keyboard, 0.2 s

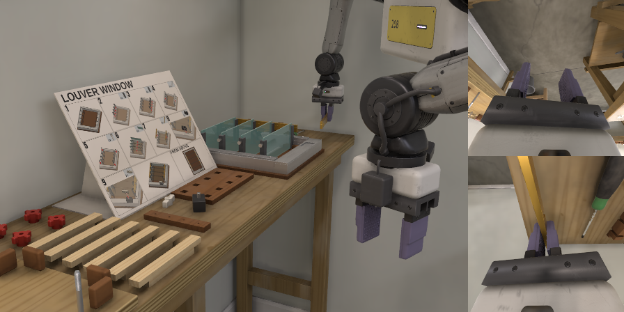R 303 369 1709, 0 100 0, -95 0 31, 8. L 198 293 626, 0 100 -1, 66 -1 -75, 52. Base. Camera 453, 0 28 96, 100 0 0

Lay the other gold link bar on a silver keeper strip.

R> a9 r11 s7 q6 x7
